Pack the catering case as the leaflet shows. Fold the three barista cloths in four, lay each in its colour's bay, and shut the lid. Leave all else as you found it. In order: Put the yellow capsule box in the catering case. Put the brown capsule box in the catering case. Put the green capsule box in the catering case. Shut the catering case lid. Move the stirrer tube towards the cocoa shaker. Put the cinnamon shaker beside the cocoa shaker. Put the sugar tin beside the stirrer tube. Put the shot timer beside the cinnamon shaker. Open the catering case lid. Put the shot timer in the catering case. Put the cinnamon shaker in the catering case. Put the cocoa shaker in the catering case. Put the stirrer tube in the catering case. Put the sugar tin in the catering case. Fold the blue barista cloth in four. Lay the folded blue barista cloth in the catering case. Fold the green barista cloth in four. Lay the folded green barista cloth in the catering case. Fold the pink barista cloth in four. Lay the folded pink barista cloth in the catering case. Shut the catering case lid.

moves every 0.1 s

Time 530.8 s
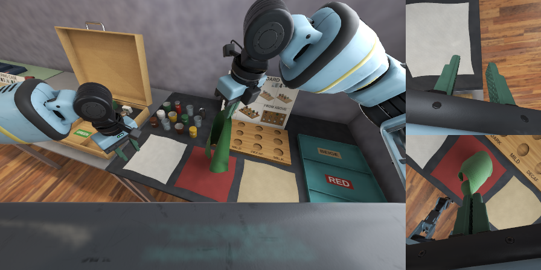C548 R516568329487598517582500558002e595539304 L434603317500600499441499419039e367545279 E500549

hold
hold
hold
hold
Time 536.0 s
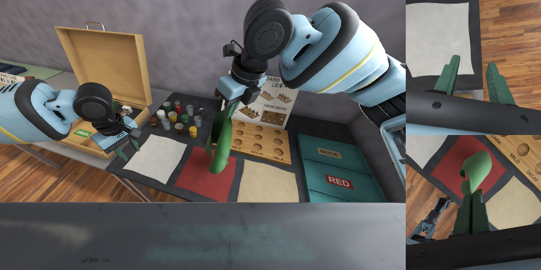C548 R516568329487598517582500558002e595539304 L434603317500600499441499419039e367545279 E500549

hold
hold
hold
hold
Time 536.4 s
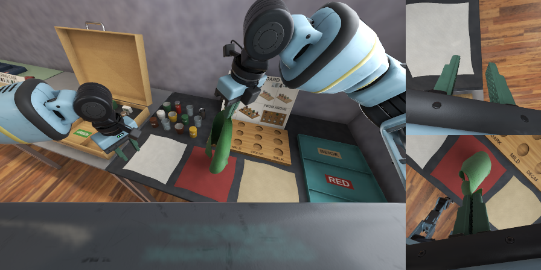C548 R516568329487598517582500558002e595539304 L434603317500600499441499419039e367545279 E500549

hold
hold
hold
hold
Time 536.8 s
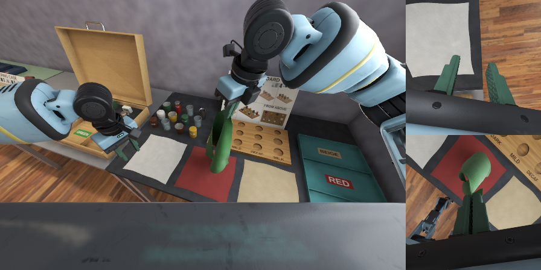C548 R516568329487598517582500558002e595539304 L434603317500600499441499419039e367545279 E500549

hold
hold
hold
hold
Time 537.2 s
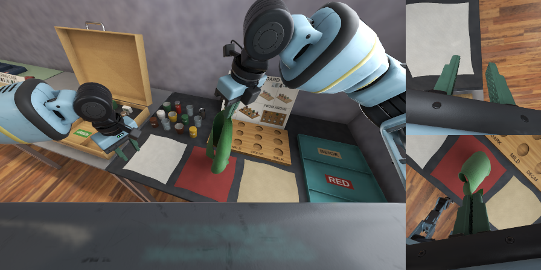C548 R516568329487598517582500558002e595539304 L434603317500600499441499419039e367545279 E500549

hold
hold
hold
hold
hold
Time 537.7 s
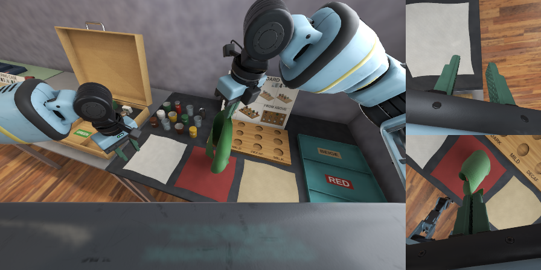C548 R516568329487598517582500558002e595539304 L434603317500600499441499419039e367545279 E500549

hold
hold
hold
hold
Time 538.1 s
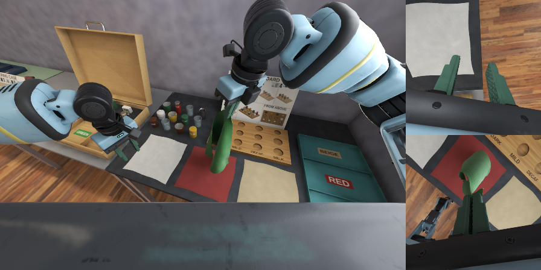C548 R516568329487598517582500558002e595539304 L434603317500600499441499419039e367545279 E500549

hold
B500500504
B500500515
B501500528
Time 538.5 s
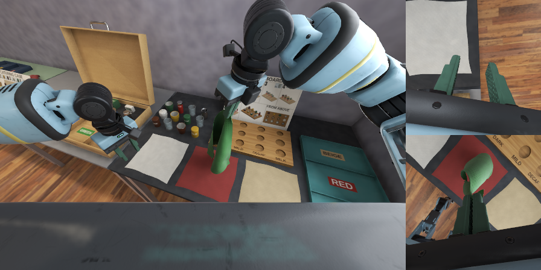C548 R516568329487598517582500558002e594539304 L434603317500600499441499419039e367545279 E500549

R499500499 B502500541
B502501552
B502501561
B502500568
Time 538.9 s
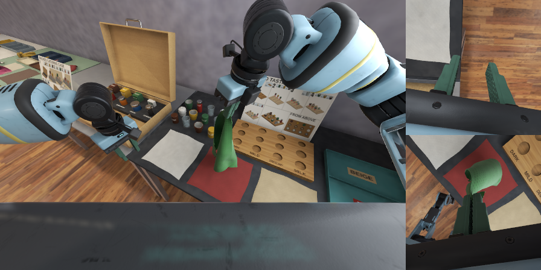C548 R516568329487598517582500558002e597539302 L434603317500600499441499419039e369545282 E500549

B502500572
B502500574
B502500573
B503501569
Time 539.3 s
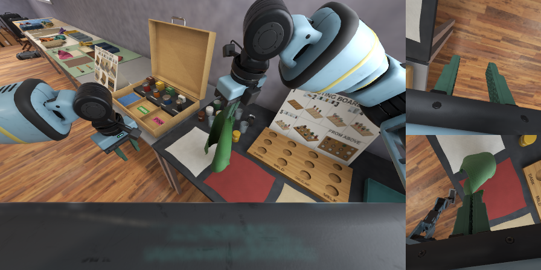C548 R516568329487598517582500558002e597539302 L434603317500600499441499419039e369545283 E500549

B503501564
B502500556
B501500546
R501500499501499500500 B501500534
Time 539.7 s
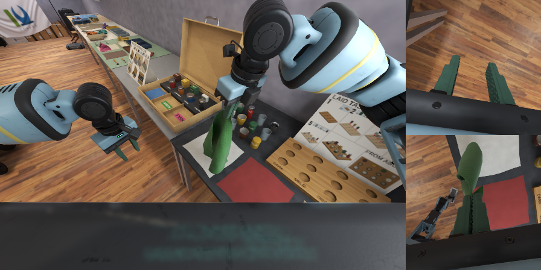C548 R516568329488598517582500558002e595539304 L434603317500600499441499419039e368545279 E500549

B501500521
R500500501500500500500 B500500509
hold
hold
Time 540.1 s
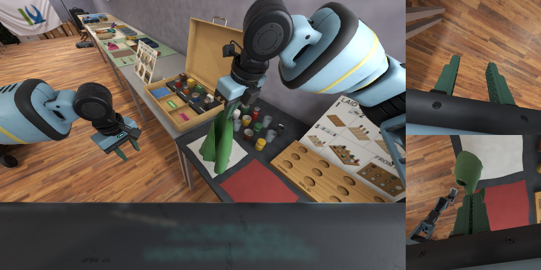C548 R516568329488598518581500558002e594539304 L434603317500600499441499419039e367545279 E500549

hold
hold
hold
hold
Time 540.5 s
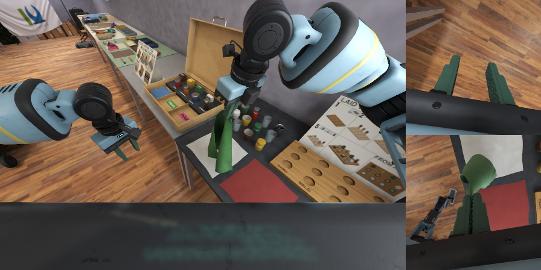C548 R516568329488598518581500558002e595539304 L434603317500600499441499419039e367545279 E500549

hold
hold
hold
hold
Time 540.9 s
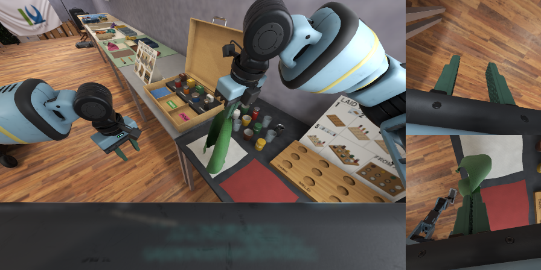C548 R516568329488598518581500558002e594539304 L434603317500600499441499419039e367545279 E500549

hold
hold
hold
hold
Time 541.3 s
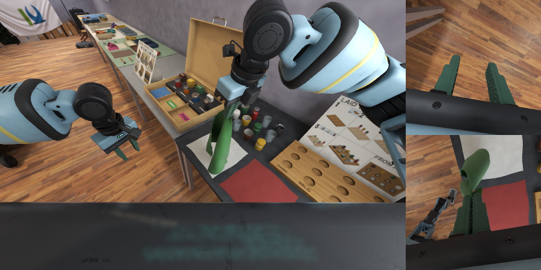C548 R516568329488598518581500558002e594539304 L434603317500600499441499419039e367545279 E500549

hold
hold
hold
hold
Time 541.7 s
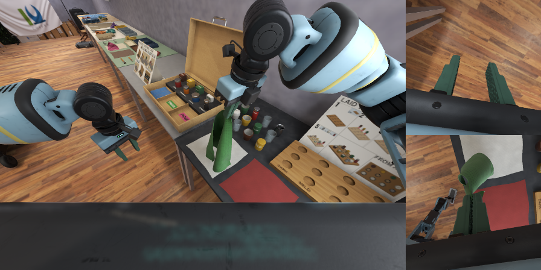C548 R516568329488598518581500558002e594539304 L434603317500600499441499419039e367545279 E500549

hold
hold
hold
hold
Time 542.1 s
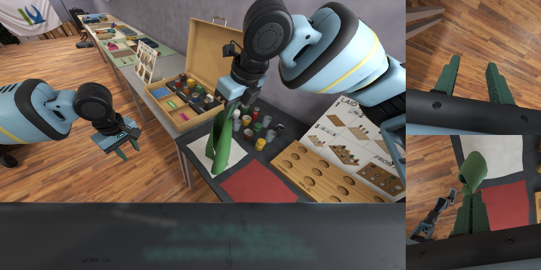C548 R516568329488598518581500558002e594539304 L434603317500600499441499419039e367545279 E500549

hold
hold
hold
hold
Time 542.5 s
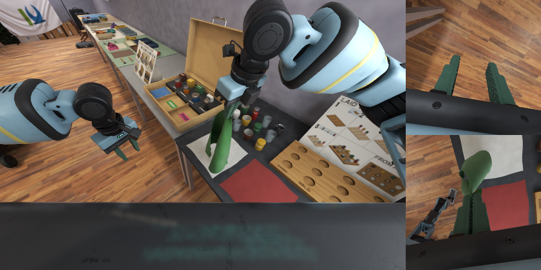C548 R516568329488598518581500558002e594539304 L434603317500600499441499419039e367545279 E500549

hold
hold
hold
hold
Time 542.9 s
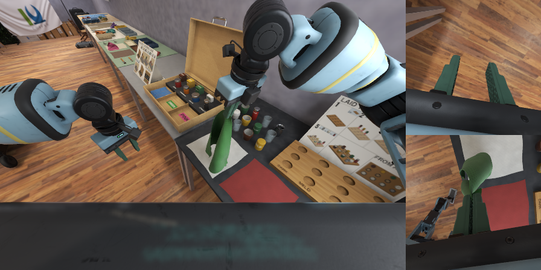C548 R516568329488598518581500558002e594539304 L434603317500600499441499419039e367545279 E500549

hold
hold
hold
hold
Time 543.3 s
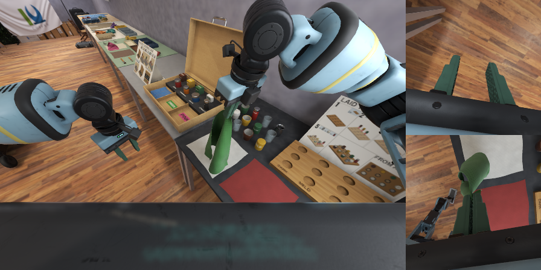C548 R516568329488598518581500558002e594539304 L434603317500600499441499419039e367545279 E500549

hold
hold
hold
hold
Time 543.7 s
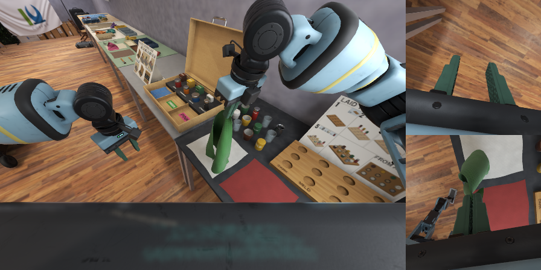C548 R516568329488598518581500558002e594539304 L434603317500600499441499419039e367545279 E500549

hold
hold
hold
hold
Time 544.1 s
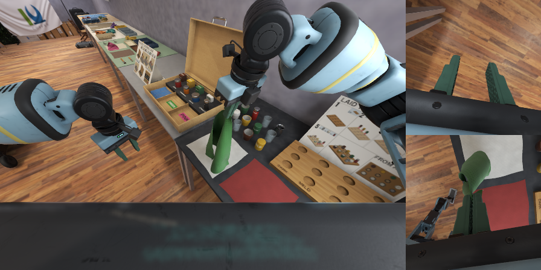C548 R516568329488598518581500558002e594539304 L434603317500600499441499419039e367545279 E500549

hold
hold
hold
hold
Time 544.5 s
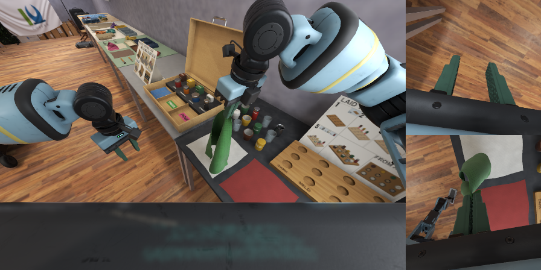C548 R516568329488598518581500558002e594539304 L434603317500600499441499419039e367545279 E500549

hold
hold
R499499501500501500500 L502503505506504501503
R498499503500502500500 L504505510511508502500
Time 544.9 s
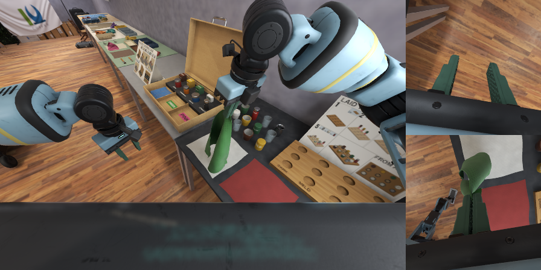C548 R516568329488598518582500557002e594539305 L435604319499600505437503422042e367545279 E500549

R498499503500502500500 L504506511513510502495
R498499503500503500500 L504506511514510502500
R498498504500503500500 L505507511514509502500
R498498504500502500500 L505507512513509502500
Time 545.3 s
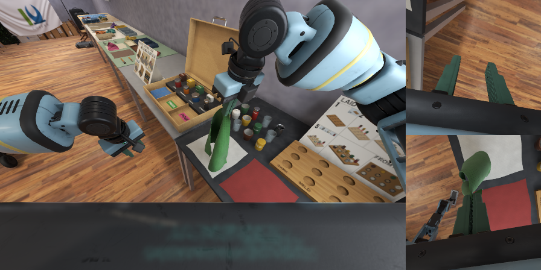C548 R515567331489598518584500554002e593538305 L437607324498597526427516434037e367547279 E500549

R498499504500502500500 L504506512513509502500
R498499504500503500500 L504505512514509502500
R497499503500503500500 L505506511514509502500
R497499503500502500500 L505506511514510502503
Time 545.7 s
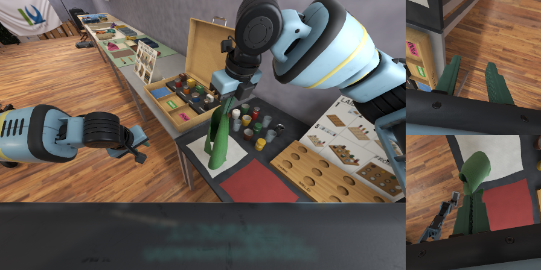C548 R514567332489598519586500550002e591538306 L439610329500589545418525449038e367550279 E500549

R498499504500502500500 L505505511513510503500
R498499504500503500500 L506504511513509503494
R498499503500503500500 L507504510514509502500
R498499503500502500500 L506504510514509502496
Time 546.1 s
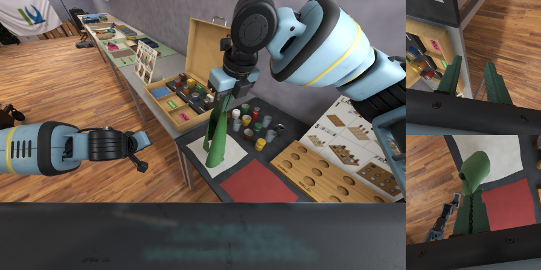C548 R513566334490598519588500547002e589537306 L441612334504578562410531468034e367553278 E500549

R498499503501502500500 L506505510513510502500
R498499504501503500500 L508504509513510502500e500507499
R498499504500503500500 L513503506513510502500e502508502
R498499504500503500500 L518502503513510502500e505511504
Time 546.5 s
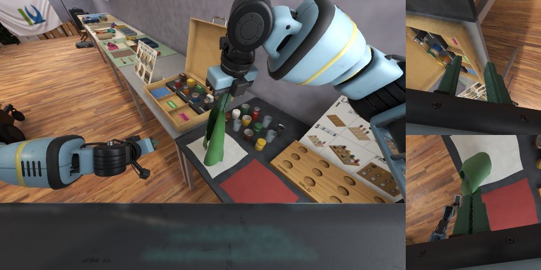C548 R512566335491598520590500543002e588537307 L446613337513565575406532488034e367557277 E500549

R498498504500502500500 L520501500513510502500e507512505
R498498503500502500500 L522501497513510503500
R498499503500503500500 L523501495513510503500
R498499504500503500500 L523499495513510503500
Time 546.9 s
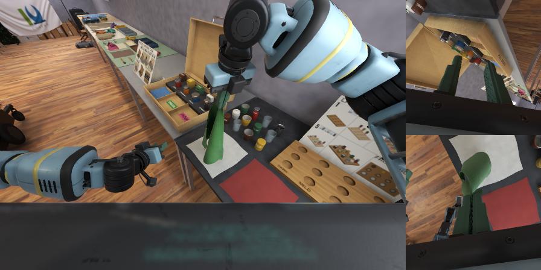C548 R511565337492598520592500540002e587536307 L456613335522550584404528509034e370563280 E500549

R497499504500503500500 L524499495513511502500
R497498503500503500500 L524500496512511502500
R498498503500502500500 L524501496512510503500
R498499503500502500500 L523501496513510503500
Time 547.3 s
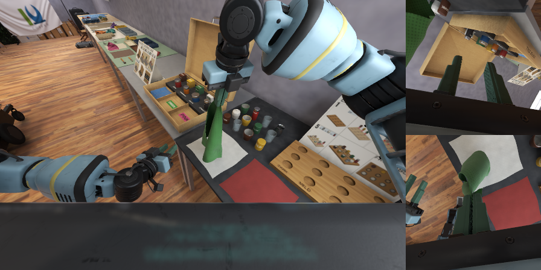C548 R510565338493598520593500536002e585535308 L467613334534535587406520528034e374569283 E500549

R498500504500503500500 L524501495513511503500
R497499504500503500500 L524501495512511503500e511509507
R497498504500503500500 L523501496512510502500e512508507
R498498504500503500500 L523501496513510502500
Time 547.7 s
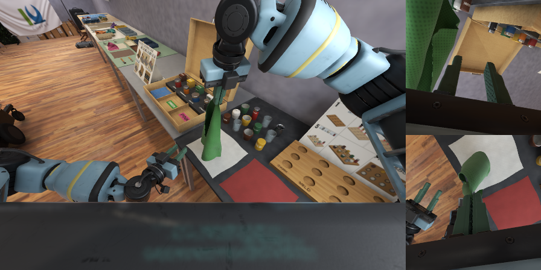C548 R509564340493598520595500532002e583535308 L476614332545522586411511544034e379573286 E500549

R498499504500503500500 L524501494513511503500
R498500503 L522501494511510503500
R499499502501501500500 L513500497507506502500
L505500499
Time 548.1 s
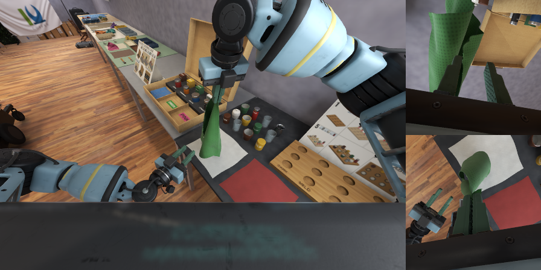C548 R508564342494598521595499530002e582534308 L484614330556510582418499557034e383577288 E500549

hold
hold
hold
hold
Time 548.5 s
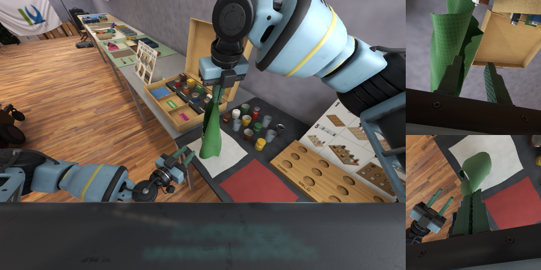C548 R508564342494598521596499530002e582534308 L485614330556510582418499557034e383577288 E500549

hold
hold
hold
hold
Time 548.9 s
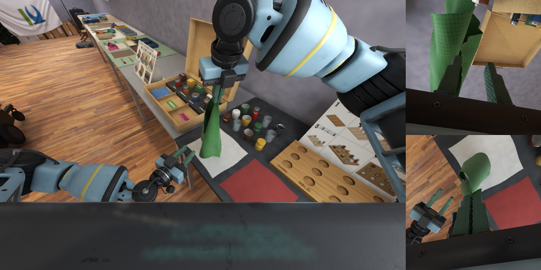C548 R508564342494598521596499530002e582534309 L485614330556510582418499557034e383577288 E500549

hold
hold
hold
hold
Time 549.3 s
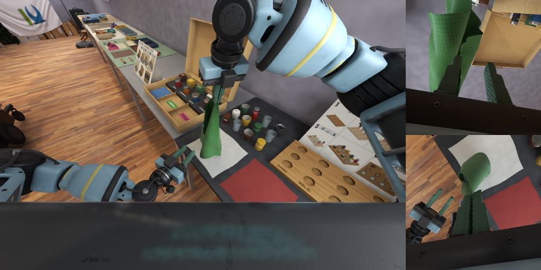C548 R508564342494598521596499530002e582534309 L485614330556510582418499557034e383577288 E500549

hold
hold
hold
hold
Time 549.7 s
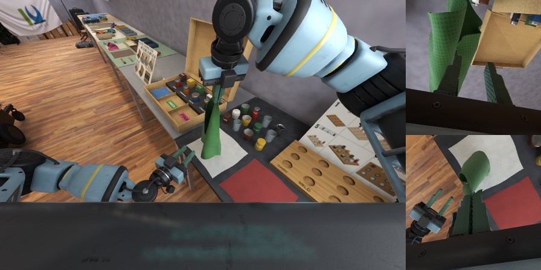C548 R508564342494598521596499530002e582534309 L485614330556510582418499557034e383577288 E500549

hold
hold
hold
hold
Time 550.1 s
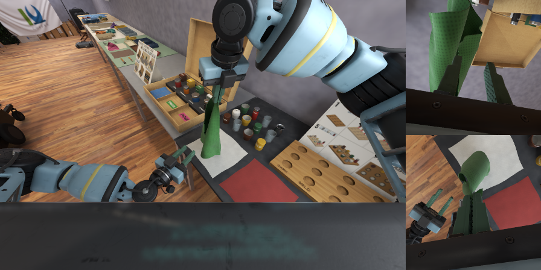C548 R508564342494598521596499530002e582534309 L485614330556510582418499557034e383577288 E500549

hold
hold
hold
hold
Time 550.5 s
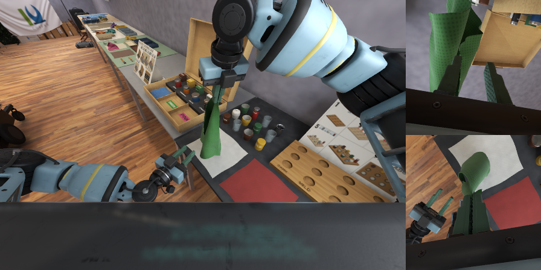C548 R508564342494598521596499530002e582534309 L485614330556510582418499557034e383577288 E500549

hold
hold
hold
hold
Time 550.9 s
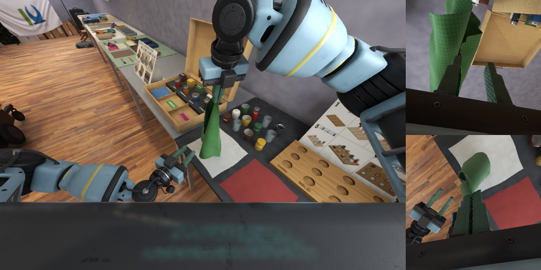C548 R508564342494598521596499530002e582534309 L485614330556510582418499557034e383577288 E500549

hold
hold
hold
hold
